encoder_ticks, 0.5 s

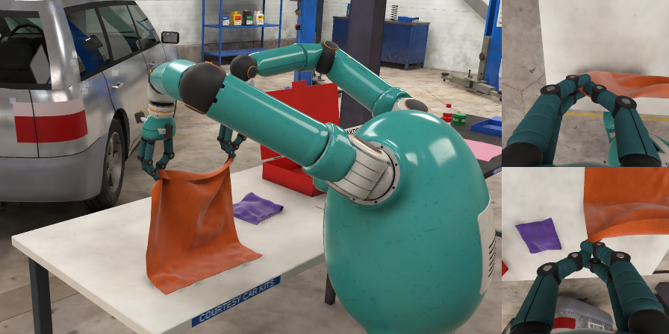R joints 119 50 -87 97 105 -84 -3, 473 -68 263, 15 -2 -99, 26 96 2, 0, tips 0 0 142, 12 1 146, -12 -5 142. L joints 123 60 -104 87 -66 75 -59, 541 188 262, 14 -2 -99, -26 -96 -2, 0, tips 0 6 145, 12 0 146, -12 -3 147. Torso joints 476. Base. Camera -278 1293 717, 43 -85 -30, -89 -46 4
3401,2613,1060,3156,3248,1098,2009,0,0,0,142,12,1,146,-12,-5,142,3449,2734,868,3043,1292,2901,1375,0,0,6,145,12,0,146,-12,-3,147,476,0,0,2048

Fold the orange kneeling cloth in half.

3331,2572,1023,3025,3165,1153,1908,0,0,20,129,12,-22,133,-12,-16,135,3358,2606,879,2844,1271,2839,1303,0,0,-21,127,12,21,133,-12,22,133,476,0,0,2048
